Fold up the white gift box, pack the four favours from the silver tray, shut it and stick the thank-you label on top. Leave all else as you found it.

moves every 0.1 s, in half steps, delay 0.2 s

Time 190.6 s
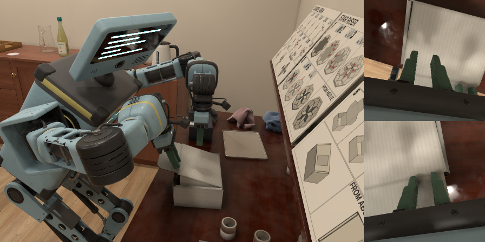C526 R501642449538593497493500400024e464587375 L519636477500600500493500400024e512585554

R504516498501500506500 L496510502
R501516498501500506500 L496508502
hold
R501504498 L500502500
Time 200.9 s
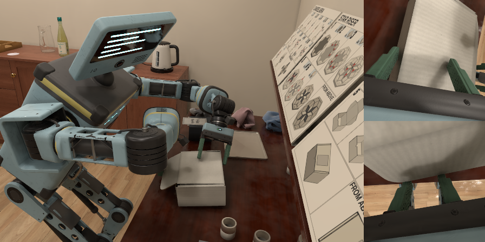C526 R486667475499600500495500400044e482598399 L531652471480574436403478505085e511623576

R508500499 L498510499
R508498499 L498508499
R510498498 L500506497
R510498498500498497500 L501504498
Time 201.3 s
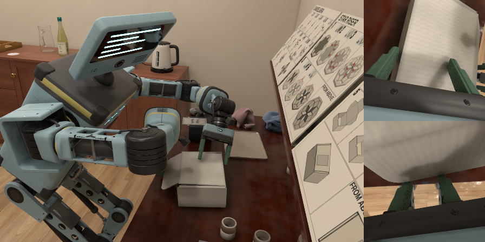C526 R487667475499600500495500400044e482598399 L532653471481574436402479504085e511623576

L501502498502500501500
R508498499 L501502498
R508498499500500500500 L503502497
L501500498
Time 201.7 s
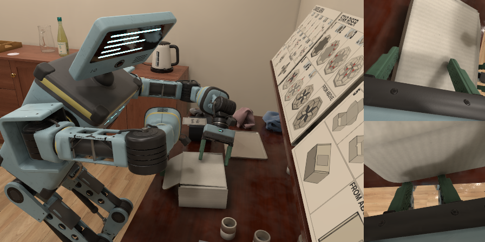C526 R488666475500600500496500400044e482598399 L533653471481575436402478504086e512623576

hold
hold
R507496498 L500498497501500506500
R513492497 L501496498500500513500
R515488497500500497500 L501494498499502520500
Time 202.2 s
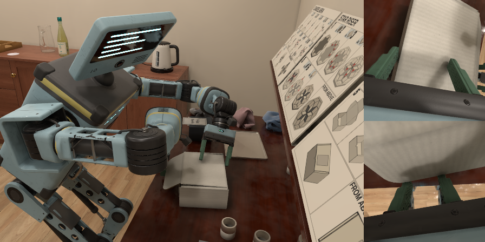C526 R488666475500600499496499400044e482598399 L533653471481575436402478504086e512623575

R518484497499500494500 L498492499501502524500
R521480500501500493500 L497490497501502527500
R523478501501500493500 L498490496501500530500
R523478501499500492500 L500492497503500528500
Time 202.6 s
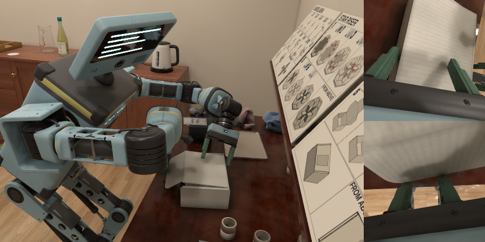C526 R490665474500600499496499400044e482597398 L535653471474573436405469504086e512624573

R523480501499500492500 L500492497499502526500
R523478498501500490500 L500490500499502526500
R524478496499500489500 L500492500501500524500
R523476498499500489500 L501492498500500521500
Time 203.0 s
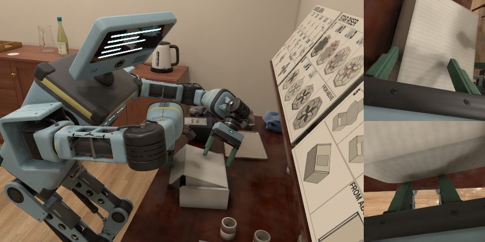C526 R494661474506600499496499400044e481595399 L535651471460567437413450503086e513624568

R521476500501500490500 L501492498499502520500
R521476500501500490500 L501492498500502518500
R521478500499500489500 L501494498500500516500
R518482500499500489500 L501494498499500510500
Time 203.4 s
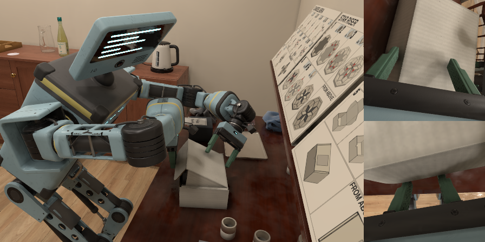C526 R498657474512599499496499400044e481592398 L536650471451561438421439503086e514625564

R518488500501500490500 L500496500501500508500
R520492498501500490500
R520496498501500490500
R516498500499500492500 L498498499
